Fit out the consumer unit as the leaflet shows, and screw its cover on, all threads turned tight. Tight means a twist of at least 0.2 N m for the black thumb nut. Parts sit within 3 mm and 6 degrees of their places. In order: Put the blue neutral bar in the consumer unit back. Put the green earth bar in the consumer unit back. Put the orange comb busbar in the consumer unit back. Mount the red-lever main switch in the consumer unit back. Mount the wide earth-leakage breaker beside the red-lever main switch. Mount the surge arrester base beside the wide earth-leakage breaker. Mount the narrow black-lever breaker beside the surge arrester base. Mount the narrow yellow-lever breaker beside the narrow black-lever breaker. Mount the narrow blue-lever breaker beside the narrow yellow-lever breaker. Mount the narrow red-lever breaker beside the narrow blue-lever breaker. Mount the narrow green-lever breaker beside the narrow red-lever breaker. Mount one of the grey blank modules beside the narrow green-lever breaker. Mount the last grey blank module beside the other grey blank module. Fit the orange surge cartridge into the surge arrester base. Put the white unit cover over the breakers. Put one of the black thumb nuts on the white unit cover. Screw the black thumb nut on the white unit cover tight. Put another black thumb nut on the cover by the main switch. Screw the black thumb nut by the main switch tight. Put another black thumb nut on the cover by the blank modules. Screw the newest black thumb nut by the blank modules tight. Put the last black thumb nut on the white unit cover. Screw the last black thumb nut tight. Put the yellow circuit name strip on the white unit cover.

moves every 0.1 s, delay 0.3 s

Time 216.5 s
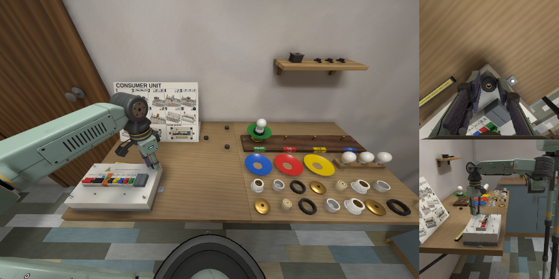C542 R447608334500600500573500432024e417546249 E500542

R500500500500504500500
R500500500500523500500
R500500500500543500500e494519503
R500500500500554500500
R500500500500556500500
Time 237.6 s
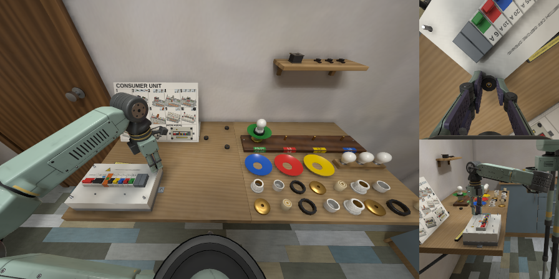C542 R447608334500600501434499575024e413561252 E500542

R501500500500521500500
R501500500500525500500e500502501
R500500500500524500500e502491498
R499500499500516500500
hold
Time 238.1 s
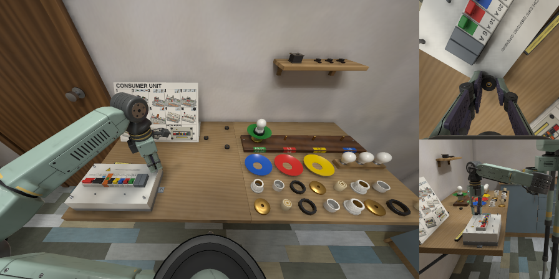C542 R447608335500600501453499588024e413562252 E500542

R500500500
hold
R500500500499502500500
R500500500499512500500
R500500500500521500500
R500500500500517500500
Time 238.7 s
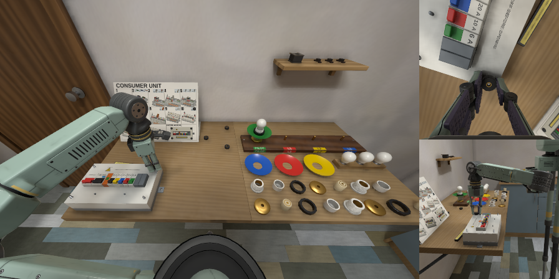C542 R447608335500600501466499594024e413560251 E500542

hold
hold
hold
R501500500500500500514
R501500500500500500511
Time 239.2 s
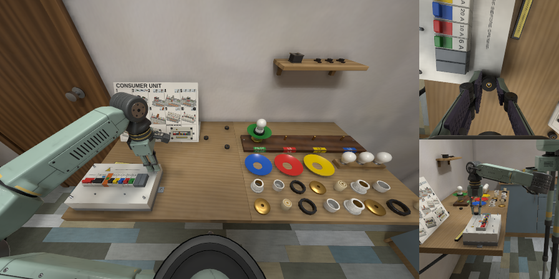C542 R447608334500600500486500599024e413562252 E500542

hold
hold
hold
hold
R500489500
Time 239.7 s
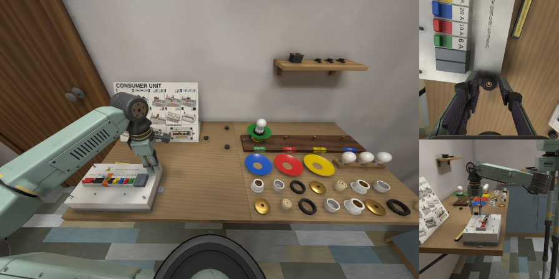C542 R447608334500600500486500599035e413562252 E500542

R501480502500500500516
R508482509500498500500
R517491516500496500500
R521495520500496500500
R522496521500495500500
R528500525500492500500
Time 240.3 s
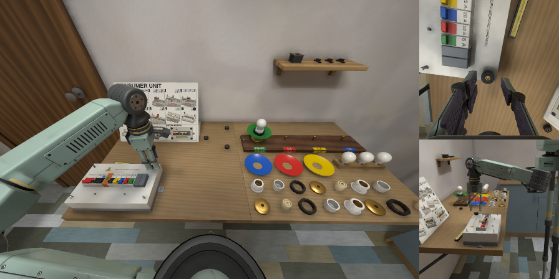C542 R450601338500600500484500599051e414558257 E500542

R536504528500490500500
R542507531501489500500
R544508532501489500500
R543508532501489500500
R542508532501489500500
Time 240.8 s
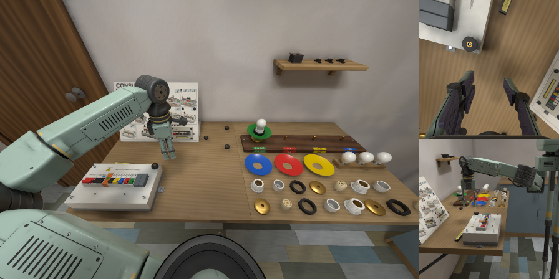C542 R465602350500600500471500596051e420553276 E500542

R540507530501489500500
R540506531501488499500
R539506530500489500500
R537507531500490500500
R525510532501493500500
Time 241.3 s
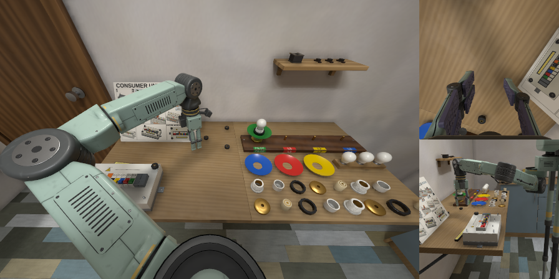C542 R487606367499600500452500588051e432551299 E500542

R511514533
R502515533
R500515532
R496518523
R492521512
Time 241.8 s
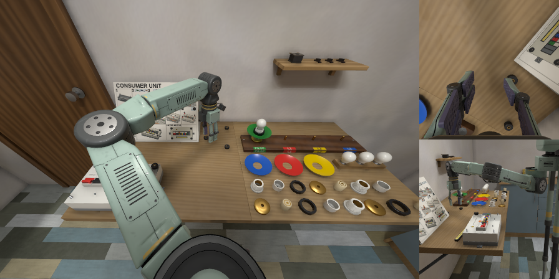C542 R500611384499600500441500581051e446554314 E500542

R491519506
R494514503
R496512502
R498511501
R499507501
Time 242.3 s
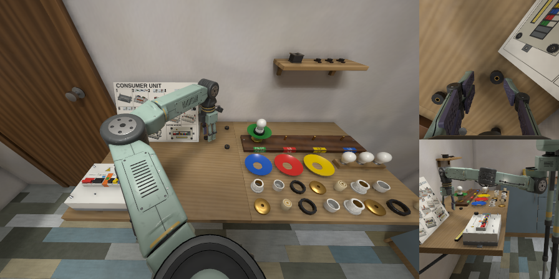C542 R498620393500600500441500581051e448560317 E500542

hold
hold
hold
R499499500500500500460
R498499499500500500460
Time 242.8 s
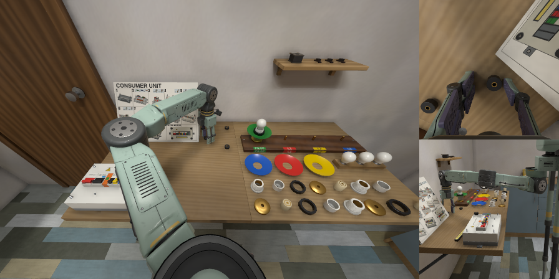C542 R497624393499600500441499581051e447561317 E500542

R499499499500500500460
R500500500500500500460
R500500500500500500464
hold
hold
hold
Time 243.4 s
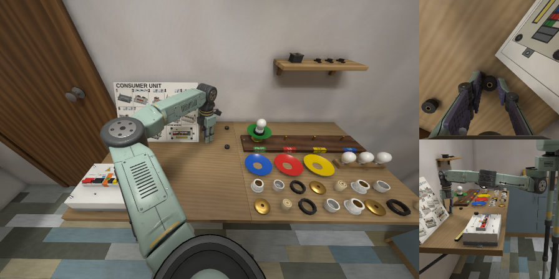C542 R496624393499600500441499581024e447561317 E500542

R505490496
R508478491
R505468482
R499466473500499500500
R494468466500490499500
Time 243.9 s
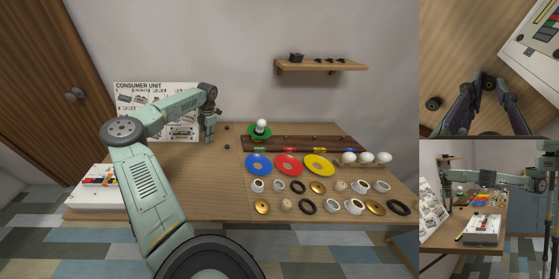C542 R498619391499600501441499581024e447559316 E500542

R490474463499479499500
R484481464499469500500
R478487466499463500500e478494471
R472489468499460499500
R465490468499459499500e476495463
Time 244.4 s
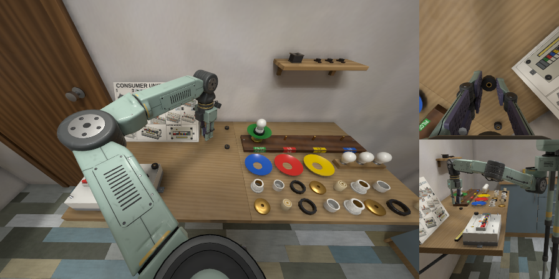C542 R494605374499600501422498563024e438548303 E500542

R461491469499460500500e476502463
R458493470499460500500
R455495469499459500500
R455494468499459500500
R455495469499459500500e485499454
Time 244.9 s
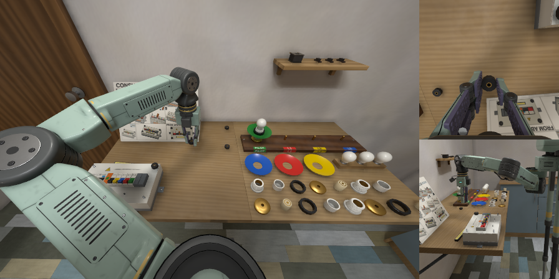C542 R476599357500600501400500494024e425547283 E500542

R456497472499459500500e485510460
R458498474499460500500
R459497475499460500500
R458497476499460500500
R455498477500459500500
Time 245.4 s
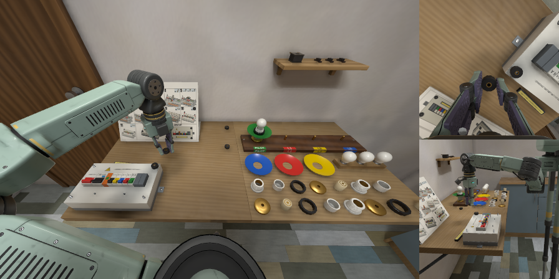C542 R453597341500600500431500428024e418546259 E500542

R455499478500460500500e497507468
R456498478500460500500e496512473
R456499478499460500500
R456500477499460501500
R456500477500460501500
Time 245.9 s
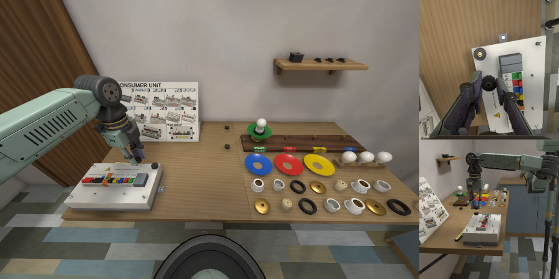C542 R430595329501600500497500400024e417546240 E500542

R457501478500461501500e501505480
R456503479500460500500e498514484
R456504479500460500500
R457504476499460500500
R459504474499460501500
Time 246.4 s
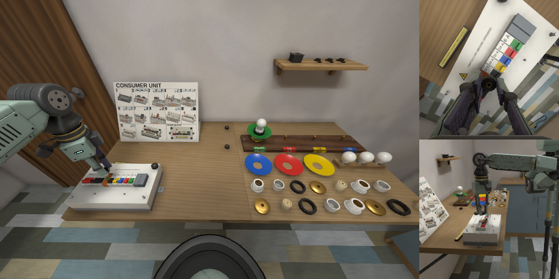C542 R405596316501600500571499429024e419547228 E500542

R466509476500463501500
R475512480500469501500
R485513488500481501500e500506492
R494512495
R499508499500499500500
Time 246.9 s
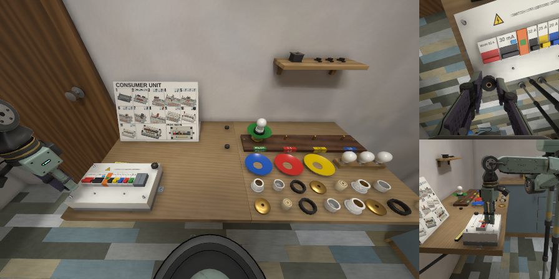C542 R388600305501600500599499483024e421546221 E500542

hold
R500500500
hold
hold
R500501501500497500500
R500502501500494500500
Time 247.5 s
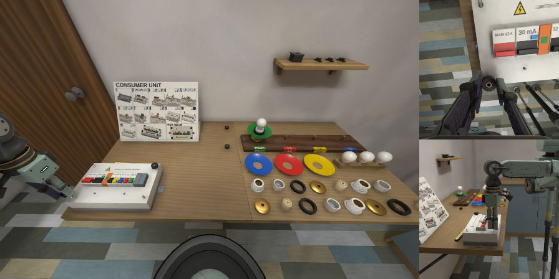C542 R386603303501600500599499489024e421549220 E500542

R500503500500493500500
R500504500500494500500
R500505500500496500500
R500505500
hold
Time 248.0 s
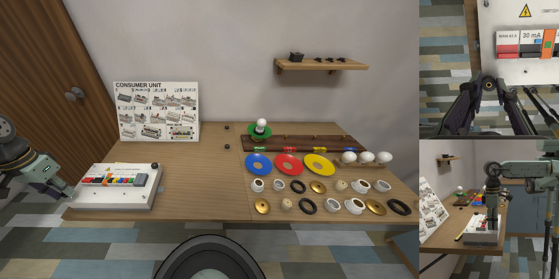C542 R386604304501600500600499498024e421548220 E500542

hold
hold
R500502500
R500503500
R500504500
R500504500
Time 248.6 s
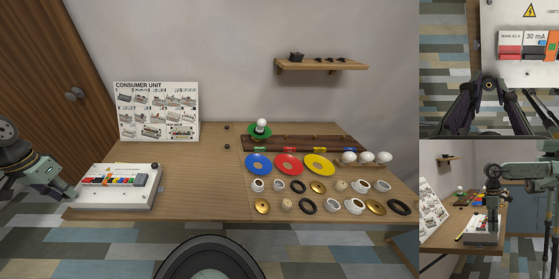C542 R386606304501600500600499500024e420549220 E500542

hold
hold
R500504501500523500500
R500504501500546500500
R500504501500556500500
R500504500500557500500
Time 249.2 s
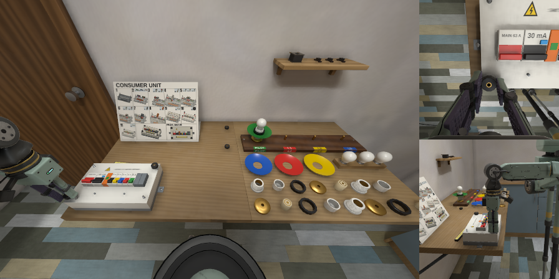C542 R386606304500600500600500497024e420550220 E500542

R500504500500557500500
R500504500500557500500
R500504501500558500500
R500504501500558500500
R500503500500557500500
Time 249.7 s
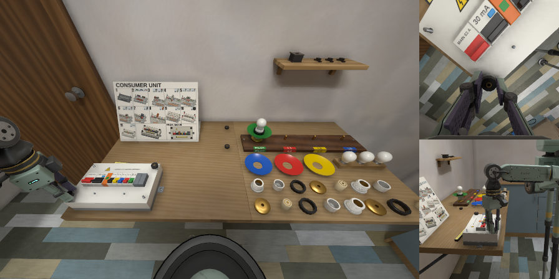C542 R386606303500600500543500410024e418556220 E500542

R500503500500556500500
R500504500500557500500e496515501
R500504500500558500500e499505500
R500503500500557500500e501496499
R500503500499556500500
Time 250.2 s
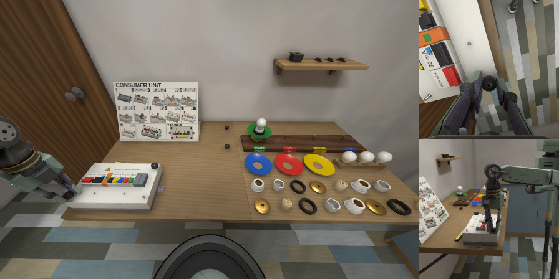C542 R386606303499600500453499412024e417561220 E500542

R500503500499557500500
R500503500500557500500
R500503500500558500500e501498499
R500503500500556500500
R500503500500556500500e500502500
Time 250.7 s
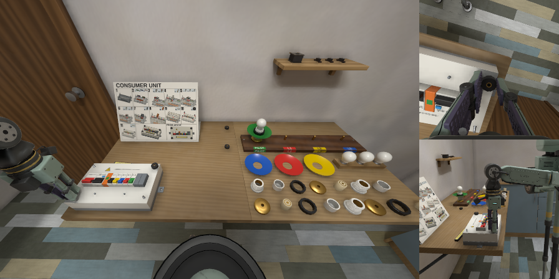C542 R386607304499600500400499506024e416563220 E500542

R500503500500556500500
R500503500500557500500e499504500
R500503500500557500500e501495499
R500503500500557500500
R500503500500557500500
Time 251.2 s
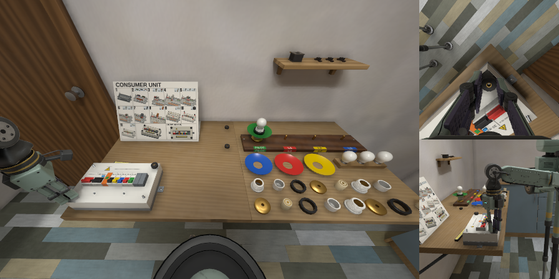C542 R386606304500600501453499588024e417562220 E500542

R500503500500557500500
R500503500500557500500
R500503500500556500500
R500503500500553500500
R500503500500534500500
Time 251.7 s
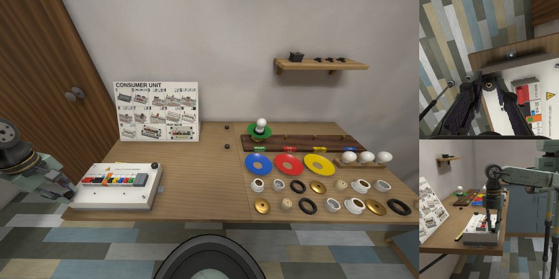C542 R386607304500600501543499591024e416564220 E500542

R500503501500514500500
hold
hold
R500503500500500500515
R500503500500500500510
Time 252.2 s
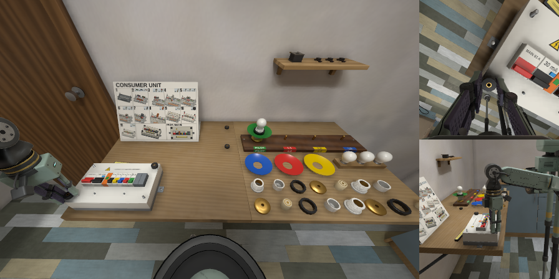C542 R386607304501600500587499550024e416566221 E500542

hold
hold
R500499500500499500500
R500500500500492500500
R500500500500483500500
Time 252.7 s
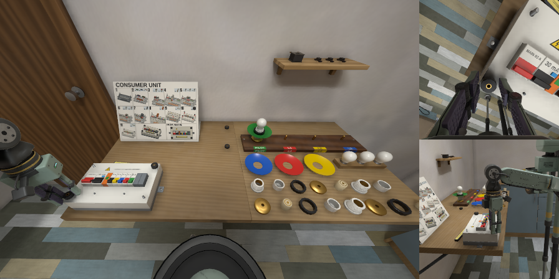C542 R386607304501600500587499550034e416567221 E500542

R500500500500467500500e502489498
R499500500500453500500e506475497
R499500500500447500500
R500500499500445500500
R500500500500445500500
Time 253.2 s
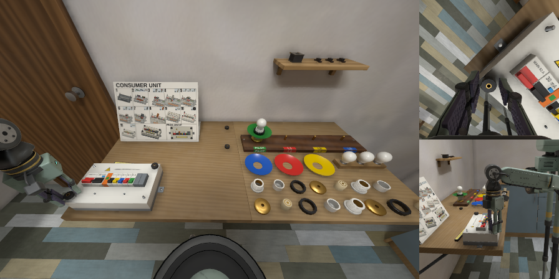C542 R386608304500600500557499582034e417562220 E500542

R500500500500444500500
R500500501500444500500
R500500500500446500500e502494499
R500500500500446500500
R501500500500445500500
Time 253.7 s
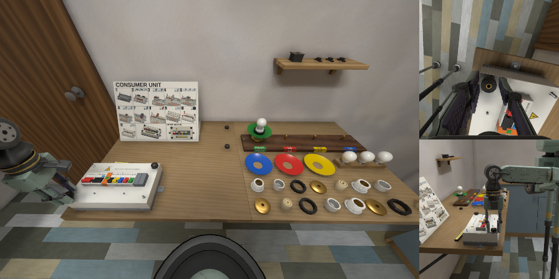C542 R386607304500600500451500587034e419554220 E500542

R501500500500445500500
R500500500500446500500
R500500500500446500500
R500500500500445501500e502494501
R500499500500445500500e497507499
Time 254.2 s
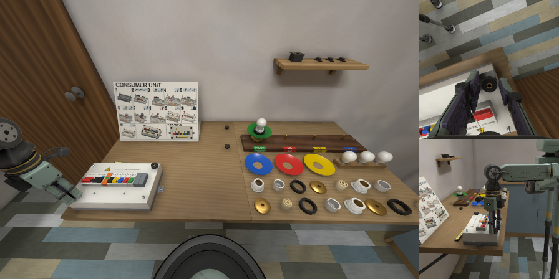C542 R386607304500600500401500517034e420549220 E500542

R499500500500446500500
R499500500500446500500e501496501
R500500500500444500500e499502500
R500500500500445500500e499504499
R500500500500445500500
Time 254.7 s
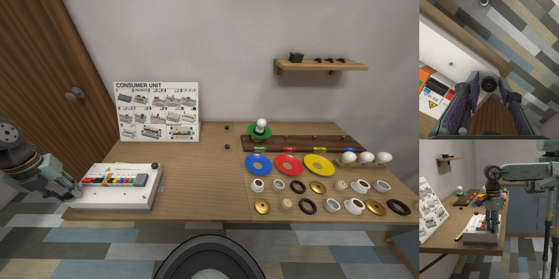C542 R386608303500600499433499425034e421548220 E500542

R501500500500446500500e500501500
R500500500500445500500
R500501500500445500500e501496500
R500500500500446500500e499502500
R501500500500446500500e499503499
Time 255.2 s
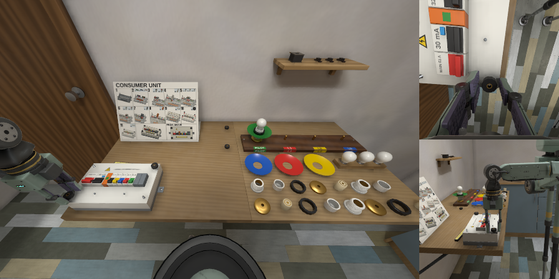C542 R386608303500600500527500404034e420549220 E500542

R500500500500445500500
R500500500500445500500e501497501
R500500500500448500500e499503500
R500501500500467500500
R500500500500487500500
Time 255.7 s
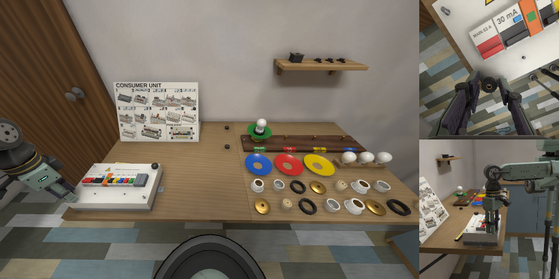C542 R386608304500600500595500470034e421548220 E500542

hold
R500500500500500500466
hold
hold
hold
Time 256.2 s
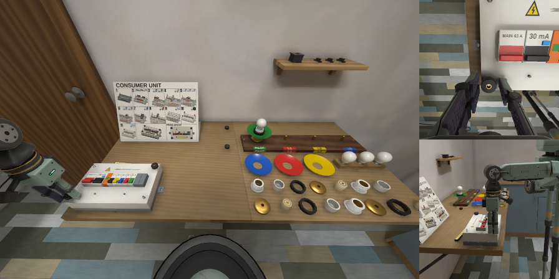C542 R386608304500600500600500500033e421548220 E500542

hold
hold
R500500500500504500500
R500500500500523500500
R500500500500544500500
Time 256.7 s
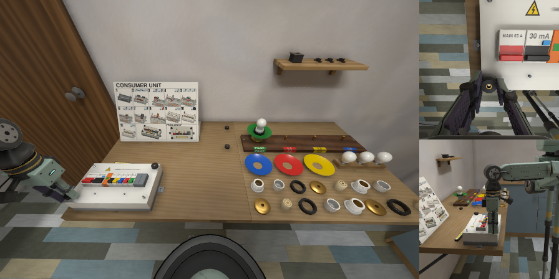C542 R386608304500600500600500499024e421548220 E500542

R500500500500555500500
R500500500500556500500
R500499501500556500500e495515501
R500499501500556500500
R500499501500557500500
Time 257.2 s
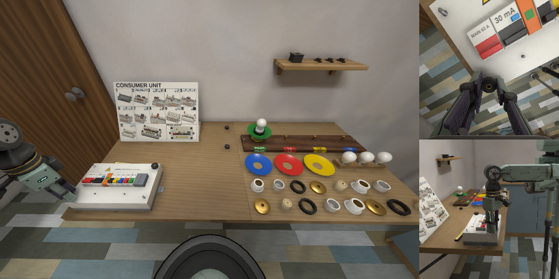C542 R386608303500600500574500433023e419553220 E500542

R500499501500556500500
R500499501500556500500
R500499501500556500500
R500499501500556500500
R500499501500556500500
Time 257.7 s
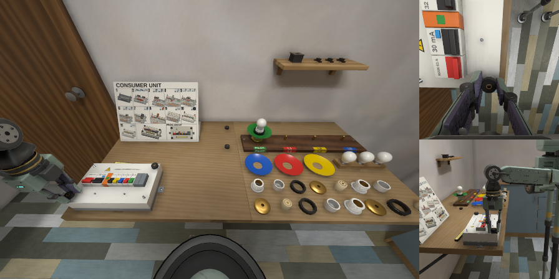C542 R386608303500600499480499402023e417559220 E500542

R500499501500556500500e500501500
R500499501500556500500e501495499
R500499500500556500500
R501499500500556500500
R501499500500555500500
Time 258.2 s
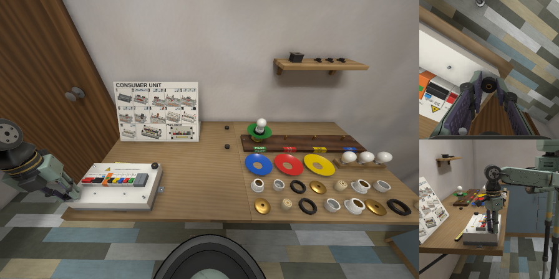C542 R386608303499600500406499466023e417562220 E500542

R501499501500556500500e501495500
R500499501500556500500
R500499501500556500500
R500499501500557500500
R500499500500556500500e500501501
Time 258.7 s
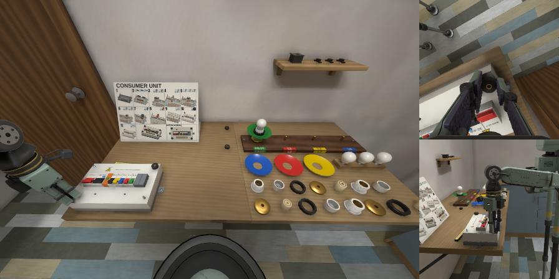C542 R386609304499600500422499562023e417563220 E500542

R500499500500557500500e502490500
R501498500500556500500
R501498500500556500500
R501498501500557500500
R501498500500557500500
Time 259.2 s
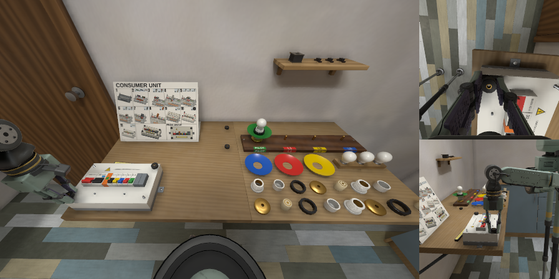C542 R386608304500600501513499599023e417562219 E500542

R500498500500552500500
R500498500500534500500
hold
R500498500500502500500
hold
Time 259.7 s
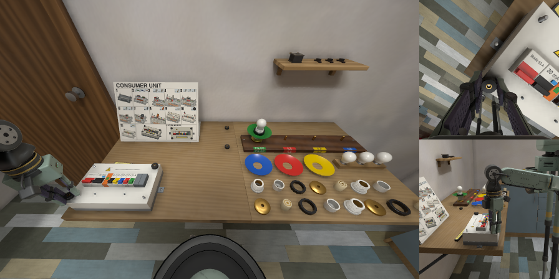C542 R386608304501600501586499551023e416566220 E500542

R500498500500500500514
R500498500500500500510
hold
hold
R500501500500496500500
R501501500500477500500
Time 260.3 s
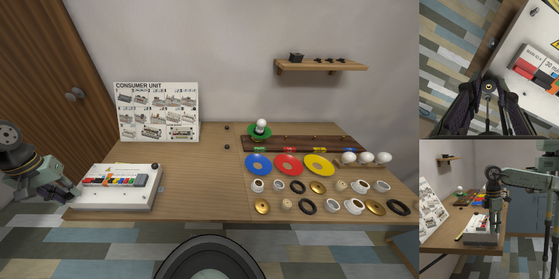C542 R386608304500600501587499550034e416566220 E500542

R501500500500457500500
R500499500500445500500
R500500500500444500500
R500500499500444500500
R499500499500444500500
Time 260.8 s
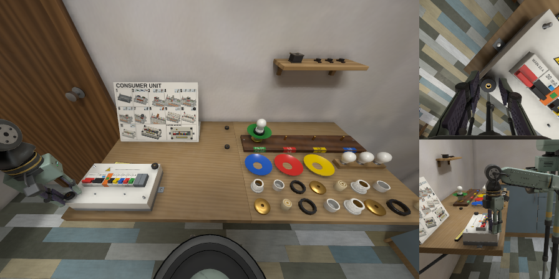C542 R386608304500600501559499581034e416564220 E500542

R499500499500443500500
R500500500500444500500e504487499
R500500500500445500500
R500500500500444500500
R500499500501444500500
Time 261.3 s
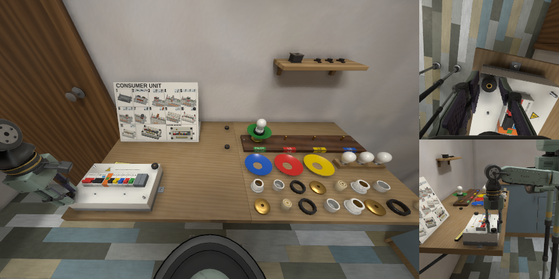C542 R386608304499600500461500592034e418559219 E500542

R500500500501445500500
R500500501500444500500
R500500501500443500500
R500500501500444500500
R500500500500445500500e501498500
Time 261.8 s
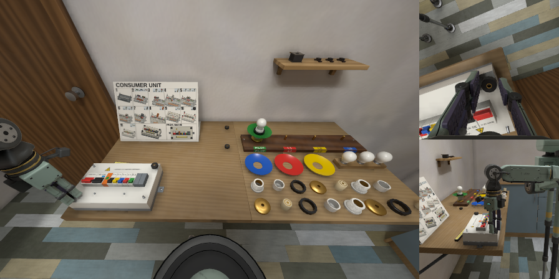C542 R386607303499600500401499514034e420552220 E500542

R500500500500444500500
R500500500500443500500e501496500
R500499499500444500500e499502499
R500500499500443500500
R500501500500443500500e501499500
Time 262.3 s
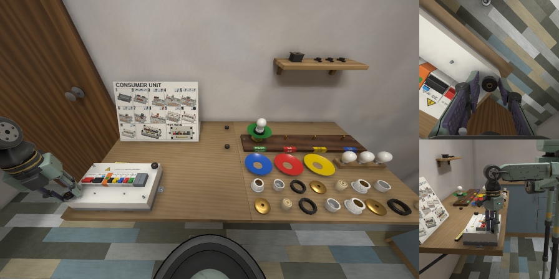C542 R386608304500600499444499417034e421548220 E500542

R500500500500444500500e499504500
R500500500500444500500
R500500500500443500500e501497500
R501499500500444500500e499503499
R501500500500444500500
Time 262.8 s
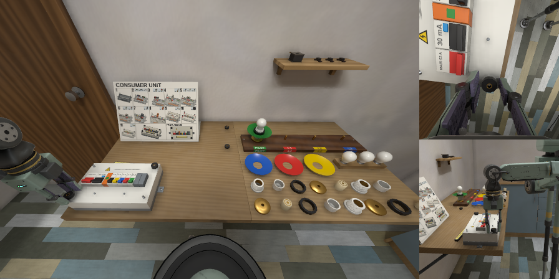C542 R386607303501600500543499410034e421548220 E500542

R500500500500444500500e502493500
R500500500500447500500e499501500
R500500500500467500500
R499501500500486500500e498506500
hold
